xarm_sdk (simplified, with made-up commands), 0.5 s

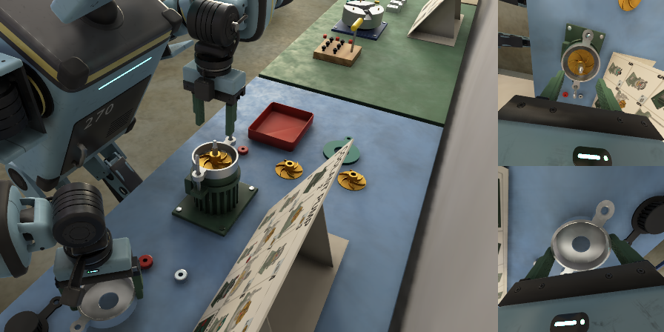R 399 -364 58, 0 0 -100, -75 -66 0, 99. L 415 -24 227, -1 -1 -100, 100 1 -1, 60. Base. Camera 793 -614 707, -34 68 -65, 88 47 3
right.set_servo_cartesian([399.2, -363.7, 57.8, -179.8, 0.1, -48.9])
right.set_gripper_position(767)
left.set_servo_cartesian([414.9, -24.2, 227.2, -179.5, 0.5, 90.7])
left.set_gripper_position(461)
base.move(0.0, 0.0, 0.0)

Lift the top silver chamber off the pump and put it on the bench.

right.set_servo_cartesian([399.1, -369.5, 17.5, -179.8, 0.0, -49.0])
right.set_gripper_position(692)
left.set_servo_cartesian([415.3, -23.9, 227.6, -179.5, 0.5, 90.7])
base.move(0.0, -0.1, 0.0)
